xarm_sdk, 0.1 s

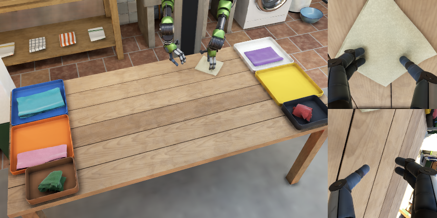R 398 -241 110, 60 37 -71, 60 37 71, 52, tips 0 -35 145, 12 34 147, -12 34 147. L 372 -3 18, 2 0 -100, -99 17 -2, 72, tips 0 46 145, 12 -44 147, -12 -44 147. Base. Camera 1864 -806 1393, -64 20 -74, 30 95 0
right.set_servo_cartesian([398.2, -241.2, 110.4, 135.2, 0.0, 121.6])
right.set_gripper_position(353)
right.move_thumb(0.0, -35.4, 145.2)
right.move_index(11.5, 34.2, 146.5)
right.move_middle(-11.5, 34.0, 146.6)
left.set_servo_cartesian([372.4, -3.0, 18.4, -178.9, 0.1, -99.7])
left.set_gripper_position(488)
left.move_thumb(0.0, 45.6, 145.5)
left.move_index(11.5, -44.3, 146.5)
left.move_middle(-11.5, -43.6, 146.9)
base.move(0.0, 0.0, 0.0)

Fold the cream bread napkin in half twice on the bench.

right.set_servo_cartesian([398.1, -241.2, 110.1, 135.2, 0.0, 121.5])
right.set_gripper_position(351)
right.move_thumb(0.0, -35.5, 145.2)
right.move_index(11.5, 34.0, 147.0)
right.move_middle(-11.5, 34.0, 146.5)
left.set_servo_cartesian([367.3, -2.6, 16.9, -178.4, 0.0, -94.7])
left.set_gripper_position(495)
left.move_thumb(0.0, 46.3, 146.0)
left.move_index(11.5, -44.8, 146.9)
left.move_middle(-11.5, -43.9, 146.9)
base.move(-0.1, 0.1, 0.0)
